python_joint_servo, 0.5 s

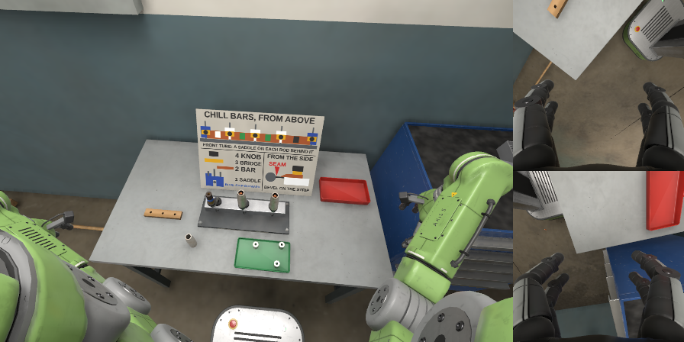R joints 33 -26 79 61 116 152 94, 394 -406 1023, -1 -1 -100, 98 -19 0, 100, tips 18 -59 147, 18 57 148, -18 57 148, -18 -57 148. L joints 64 -32 82 63 119 150 95, 241 520 1019, 0 0 -100, -76 -65 0, 126, tips 18 74 147, 18 -74 146, -18 -74 146, -18 74 147. Torso joints 817. Base. Head 5 55. Camera 104 6 1653, 57 5 -82, 9 -100 0
right.servo_j([0.583, -0.453, 1.386, 1.063, 2.020, 2.660, 1.635])
right.gripper.move(0.100)
right.move_thumb(0.018, -0.059, 0.147)
right.move_index(0.018, 0.057, 0.148)
right.move_middle(-0.018, 0.057, 0.148)
right.move_ring(-0.018, -0.057, 0.148)
left.servo_j([1.113, -0.550, 1.436, 1.097, 2.071, 2.613, 1.659])
left.gripper.move(0.126)
left.move_thumb(0.018, 0.074, 0.147)
left.move_index(0.018, -0.074, 0.146)
left.move_middle(-0.018, -0.074, 0.146)
left.move_ring(-0.018, 0.074, 0.147)
torso.move(0.817)
base.move(0.000, 0.000, 0.000)
head.move(0.086, 0.959)

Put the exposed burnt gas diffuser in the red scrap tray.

right.servo_j([0.306, -0.415, 1.406, 1.018, 1.993, 2.703, 1.584])
right.gripper.move(0.097)
right.move_thumb(0.018, -0.055, 0.148)
left.move_thumb(0.018, 0.073, 0.147)
left.move_index(0.018, -0.073, 0.146)
left.move_middle(-0.018, -0.074, 0.147)
left.move_ring(-0.018, 0.073, 0.147)
